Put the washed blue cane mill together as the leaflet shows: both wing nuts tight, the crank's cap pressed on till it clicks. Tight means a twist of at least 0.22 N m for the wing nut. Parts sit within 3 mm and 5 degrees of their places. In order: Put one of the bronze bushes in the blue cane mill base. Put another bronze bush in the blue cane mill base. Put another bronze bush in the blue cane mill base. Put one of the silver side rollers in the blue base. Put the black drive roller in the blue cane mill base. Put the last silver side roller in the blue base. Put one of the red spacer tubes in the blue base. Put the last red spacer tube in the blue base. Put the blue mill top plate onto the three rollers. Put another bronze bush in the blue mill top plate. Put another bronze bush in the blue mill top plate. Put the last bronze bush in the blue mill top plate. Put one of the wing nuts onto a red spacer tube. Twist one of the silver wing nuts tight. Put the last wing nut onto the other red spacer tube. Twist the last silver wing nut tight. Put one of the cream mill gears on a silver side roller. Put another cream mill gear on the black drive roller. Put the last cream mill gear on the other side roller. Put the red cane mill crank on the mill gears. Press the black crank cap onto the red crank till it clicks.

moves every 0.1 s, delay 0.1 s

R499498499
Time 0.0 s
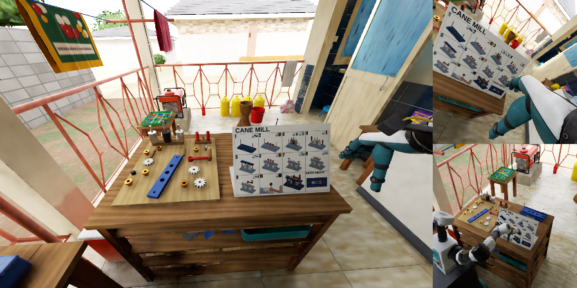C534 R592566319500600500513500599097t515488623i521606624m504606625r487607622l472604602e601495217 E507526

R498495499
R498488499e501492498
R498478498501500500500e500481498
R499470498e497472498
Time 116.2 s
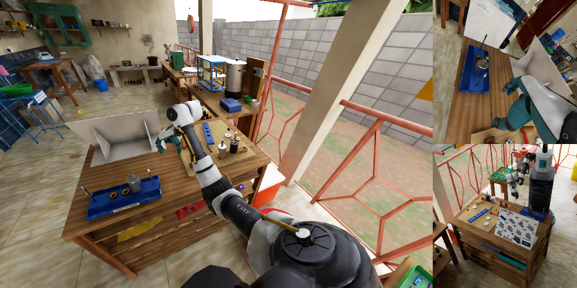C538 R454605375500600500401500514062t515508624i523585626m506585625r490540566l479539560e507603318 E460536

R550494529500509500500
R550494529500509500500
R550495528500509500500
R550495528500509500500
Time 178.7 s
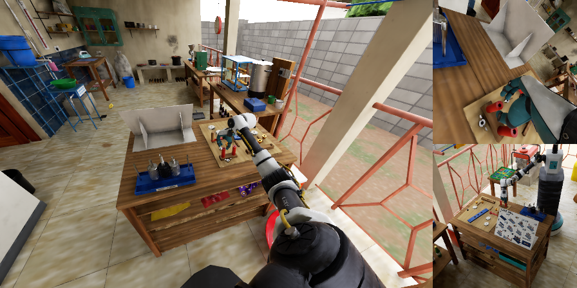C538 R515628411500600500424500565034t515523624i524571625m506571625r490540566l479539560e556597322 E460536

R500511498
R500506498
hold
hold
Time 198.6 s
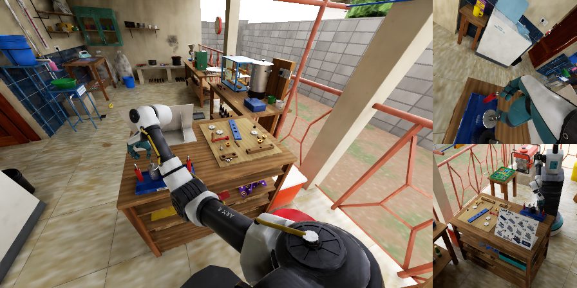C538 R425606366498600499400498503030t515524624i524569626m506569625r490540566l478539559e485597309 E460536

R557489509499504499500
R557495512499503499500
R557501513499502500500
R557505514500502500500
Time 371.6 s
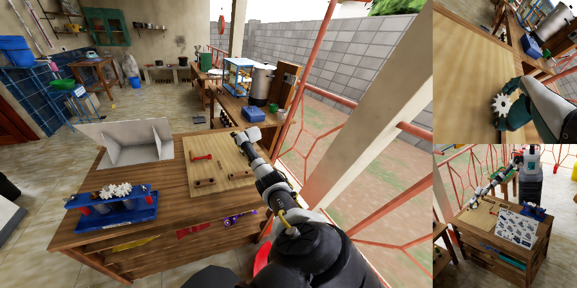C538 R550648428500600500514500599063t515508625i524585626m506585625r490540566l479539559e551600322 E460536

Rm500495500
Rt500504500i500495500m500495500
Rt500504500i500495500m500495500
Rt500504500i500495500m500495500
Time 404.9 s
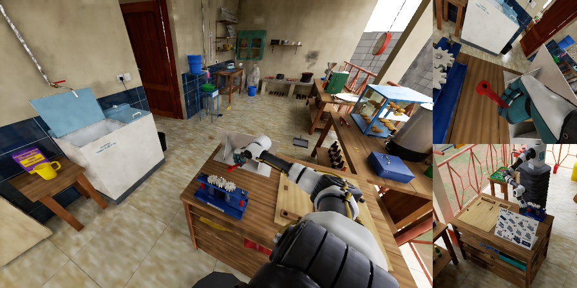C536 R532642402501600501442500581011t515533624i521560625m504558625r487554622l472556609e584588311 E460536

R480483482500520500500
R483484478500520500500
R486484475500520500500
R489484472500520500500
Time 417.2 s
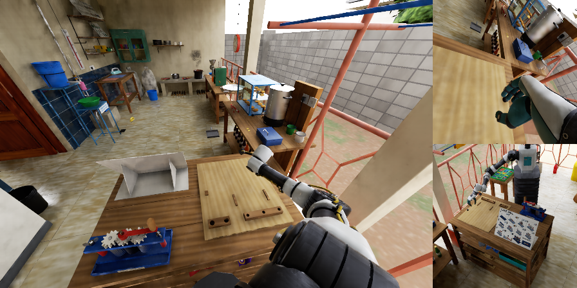C536 R562657407501600498533501594035t515522624i521571625m504572625r488572622l472574609e578600307 E460536

R532524520
R525519515502501501500
R517514510
R509506505
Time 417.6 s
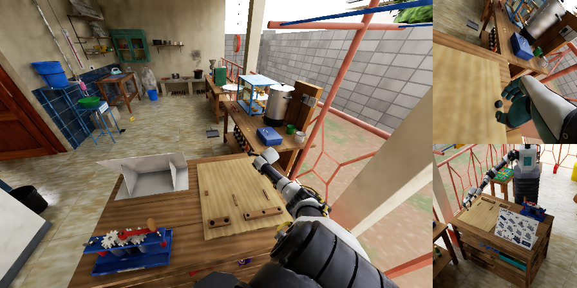C536 R574667415500600499534501594035t515522624i521571625m504572625r488572622l472574609e569604312 E460536

hold
hold
hold
hold
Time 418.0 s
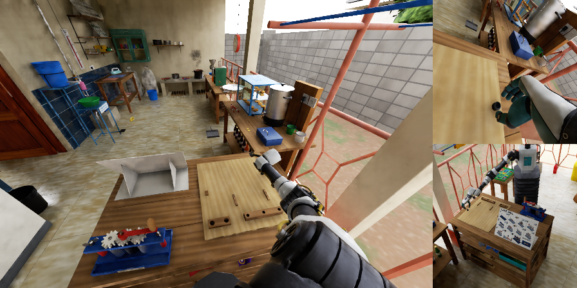C536 R577669417500600500535500594035t515522624i521571625m504572625r488572622l472574609e566604313 E460536

hold
R500497498
hold
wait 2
R500504499
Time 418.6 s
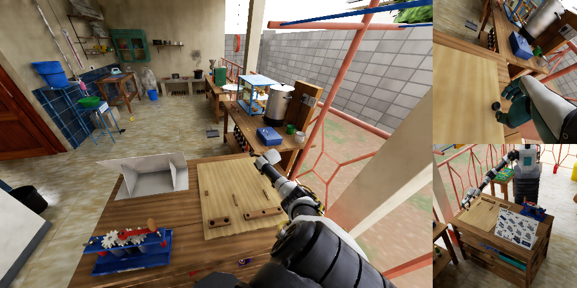C536 R577669417500600500535500594035t515522624i521571625m504572625r488572622l472574609e567604313 E460536

R499509500
R498513500
R498512499
R499512498
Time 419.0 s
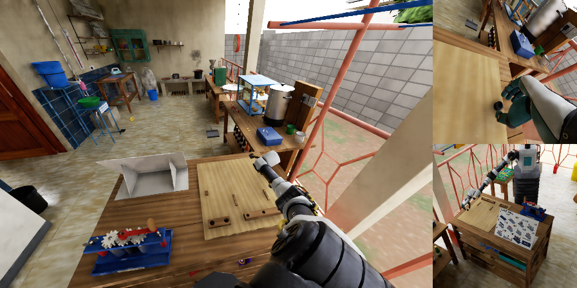C536 R577673417500600500535500594035t515522624i521571625m504572625r488572622l472574609e563605315 E460536

R499510498
hold
R499500498
Rt500501500
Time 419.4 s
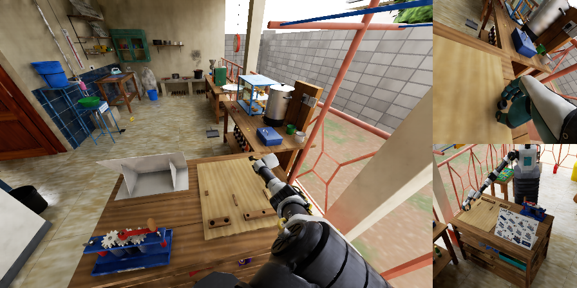C536 R577677417500600500534500594035t515522624i521571625m504571625r488572622l472574609e559606316 E460536

Rt500505500i500496500m500495500r500495500l500495500
hold
Ri500496500m500495500r500495500l500495500
Rt500505500i500496500m500495500r500495500l500495500
Rt500505500i500496500m500495500r500495500l500495500
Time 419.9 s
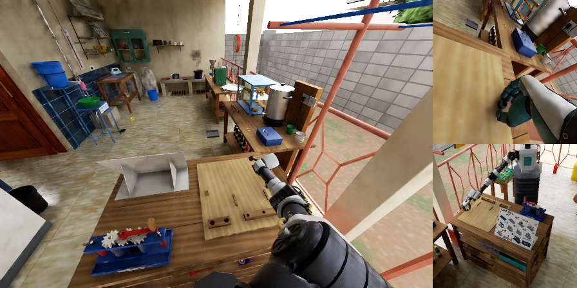C536 R577677417500600500534500594028t515524624i521567625m504567625r488567622l472569609e559606317 E460536

Rt500505500i500496500m500495500r500495500l500495500
Rt500506500i500496500m500495500r500495500l500495500
Rt500506500i500496500m500495500r500495500l500495500
Rt500507499i500496500m500495500r500495500l500495500
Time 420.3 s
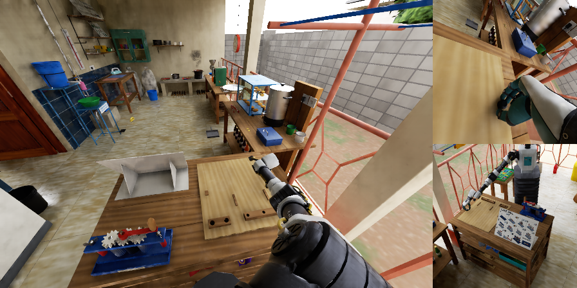C536 R577677417500600500534500594021t515527625i521563625m504561625r488561622l472563609e559606317 E460536

Rt500503499i500496500m500497500r500495500l500495500
R500497499t500505499i500499500m500499499l500496500
R498492498t500511498i500497499m500498499
R493482494t501518495i500495498m500496498
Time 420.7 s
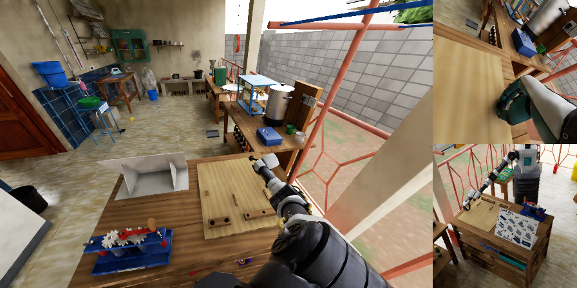C536 R577677417500600500534500594017t515527625i521560626m504558626r488555622l472557609e559606317 E460536

R486471490500501499500t501521494i499491497m500494498
R477463483t501519494m500493497
R470459480500501500500i499490496m501491496r500499500l500499500
R465458476500501501500i500489496
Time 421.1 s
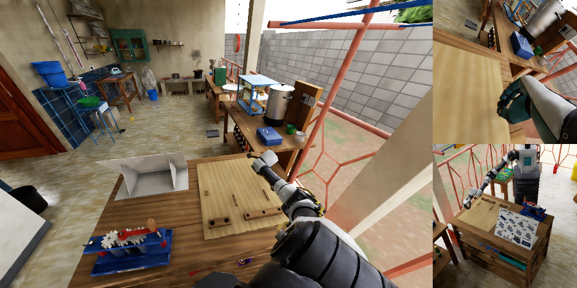C536 R572668414501600500536500593014t516532625i521561626m503559626r488554622l472556609e569605310 E460536

R462457475499502501500
R461458475
R462458477499502500500
R468464480499503500500
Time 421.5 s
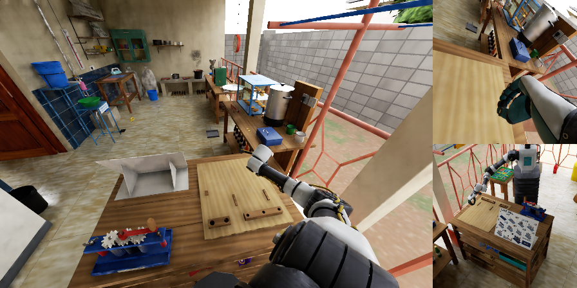C536 R558652405500600500537500593013t516531625i522559625m504559626r488553622l472555609e581598307 E460536

R475471484499503500500
R485482490499502500500
R493491496t500516495i499492497
Rt500514496i499493498
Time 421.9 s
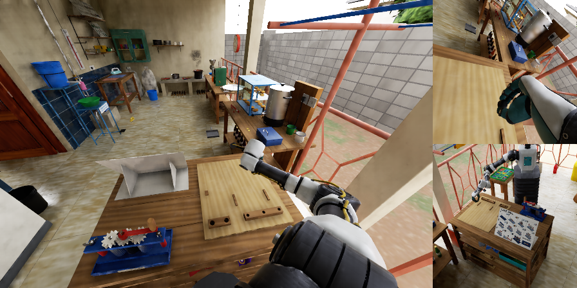C536 R548641399501600500541500591013t516531625i522559625m504559626r488553622l472555609e583594308 E460536

Rt500512496i499494498m500492496
hold
Rm500492497
hold
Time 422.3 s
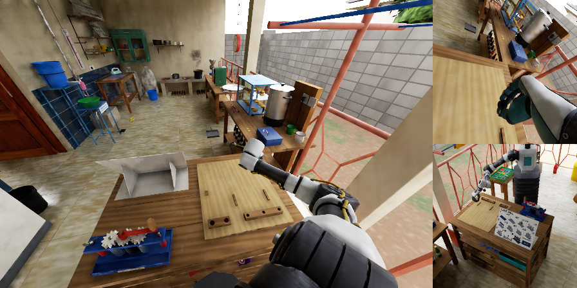C536 R548641398500600499541500591014t516531625i521560625m503559626r488553622l472555609e583594308 E460536

R498499500
hold
R499499500
hold
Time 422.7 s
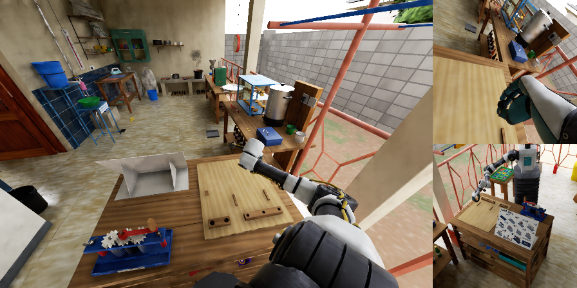C536 R547641399500600499541500591014t516531624i521559625m503559626r488553622l472555609e582595308 E460536

hold
hold
B499502504
B497505513
B495509525
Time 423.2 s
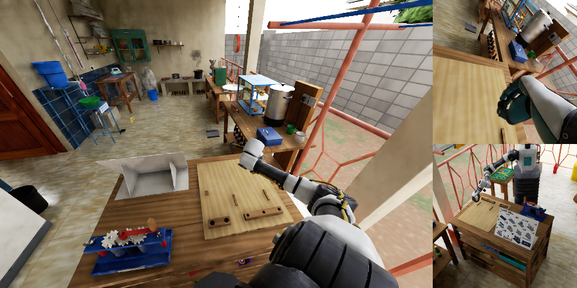C536 R547641399500600499541500591014t516531624i521559625m503559626r488553622l472555609e582595307 E460536

Rt499513497 B493513536
B490517546
B488520556
B486523564
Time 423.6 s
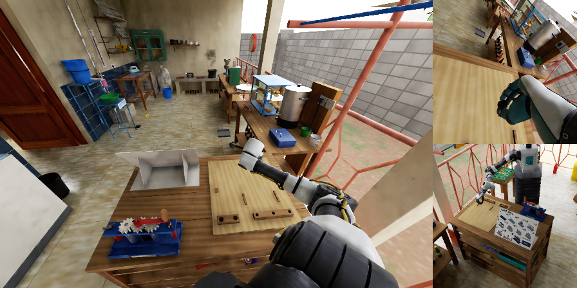C536 R547641398501600499541500591014t515531625i521559625m503559626r488553622l472555609e582595307 E460536

B485525570
B483526574
B482527578
B482528579
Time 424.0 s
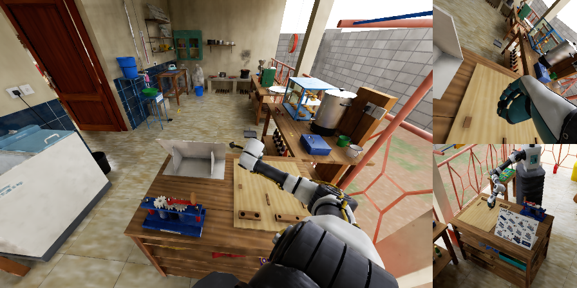C536 R548641399501600499541500591014t515531625i521559625m503559626r488553622l472555609e583595307 E460536

B483528578
B483528577
Rm501492496 B484526573
B485524567
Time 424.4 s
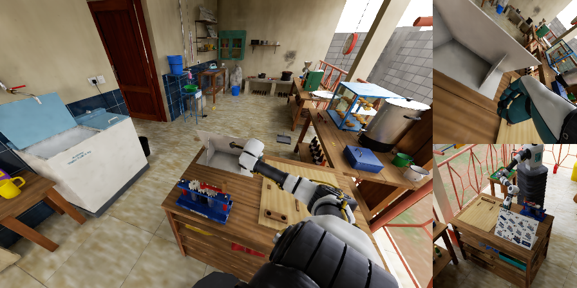C536 R548641399501600499541500591014t515531625i521559625m503559626r488553622l472555609e583595308 E460536

B487521560
B489518552
B491515543
B493512532
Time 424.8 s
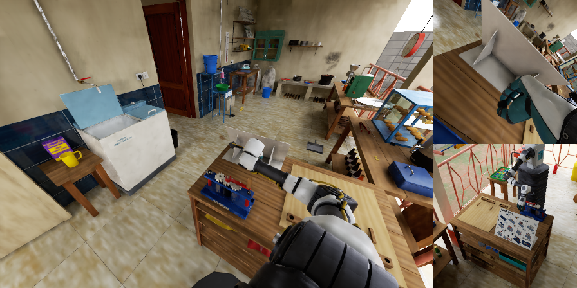C536 R548641399501600499541500591014t515530625i521559625m503558626r488553622l472555609e583595308 E460536

Rt499514496m501492496 B496507520
B498503508
R500499500500500501500
Rt499515495i499493498m501491496
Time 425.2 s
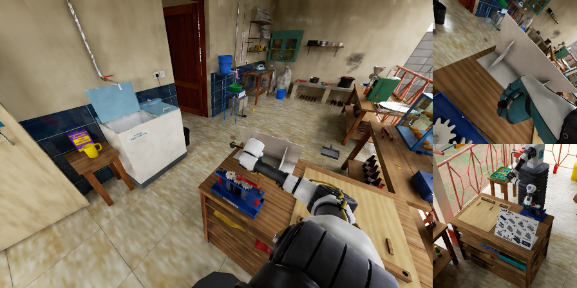C536 R548640399501600499541500591014t515531625i521559625m503559626r488553622l472555609e583595308 E460536

Rt499516495
hold
hold
R498498499
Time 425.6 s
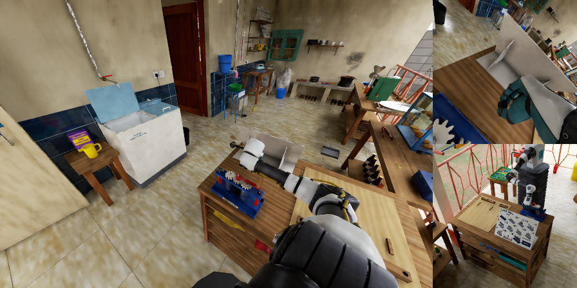C536 R548641399500600499541501591014t515531625i520559625m504559626r488553622l472555609e583594308 E460536

hold
hold
hold
R493493492
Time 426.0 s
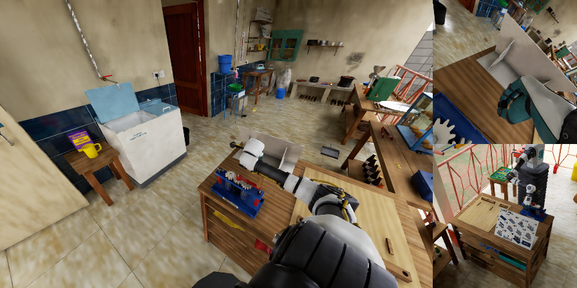C536 R547641399500600499541501591014t515531625i520559625m504559626r488553622l472555609e583594308 E460536

R485487483500501500500
R477480474500501499500
R473478470t500517495i500492497
R470477467m501490495
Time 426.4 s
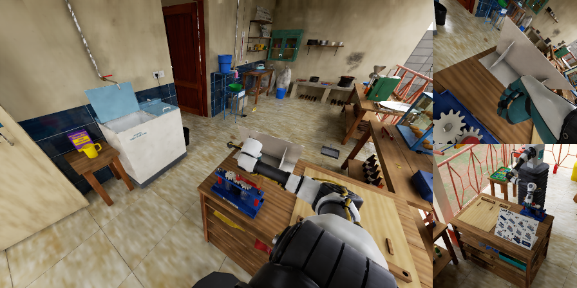C536 R543637393500600500542500591014t515531625i520559625m504559626r488553622l472555609e585592307 E460536

R471480467499499500500
R475485472t500518494
R480492478499499500500
R486501486
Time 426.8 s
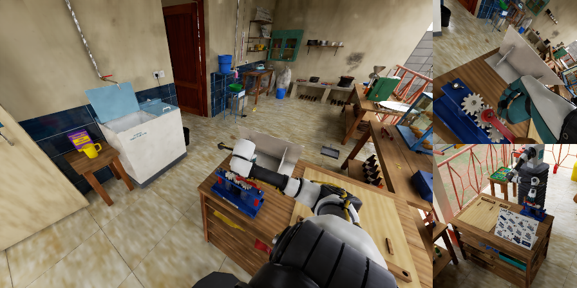C536 R532629381500600500541500591014t515531625i521559625m504559625r488553622l472555609e583595307 E460536

R492508493
R497507498
hold
R499499500
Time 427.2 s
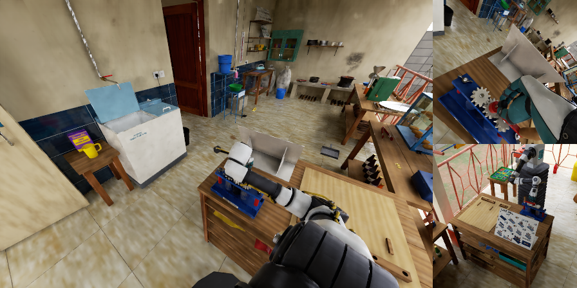C536 R529631378500600499541501591013t515531625i521559625m504559626r488553622l472555609e578604304 E460536

hold
hold
R498501500500500496500
R496503500500500493500
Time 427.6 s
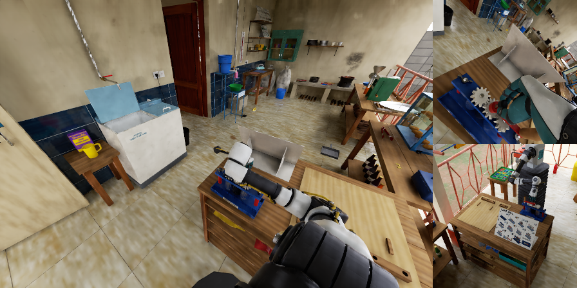C536 R529631378500600499541501591013t515531625i521559625m504559626r488553622l472555609e578604304 E460536

R495504500499500493500
R495503500500500493500
R497505499
R498507499500500498500
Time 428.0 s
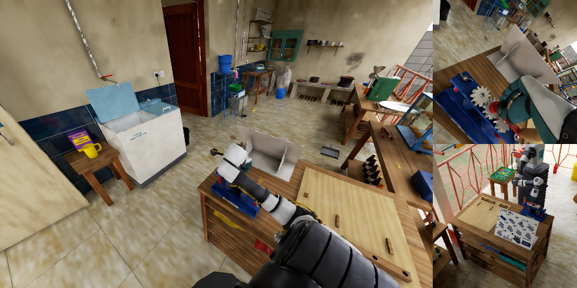C536 R528633378509600498540498591013t515531625i521559625m504559626r488553622l472555609e565615301 E460536

R500507499
R500506499
hold
R500505499
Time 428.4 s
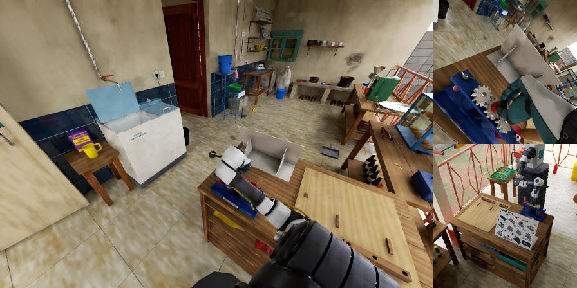C536 R528635378511599499540497591013t515530625i521558625m504558625r488553622l472555609e563618300 E460536

hold
hold
hold
R499502499500501501500
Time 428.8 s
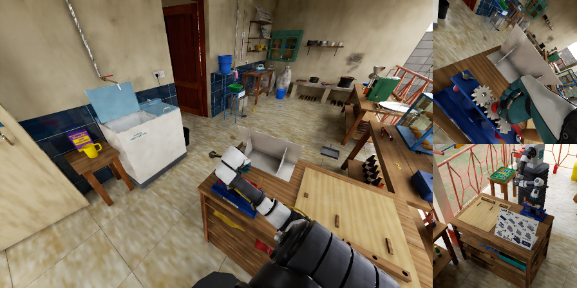C536 R528635379511599499540497591013t515530625i521558624m504558624r488553622l472555609e563618300 E460536

R499500499500502503500t501519495m500492498
R500499499500504506500
R501499499501507508500
R502499499502509510500
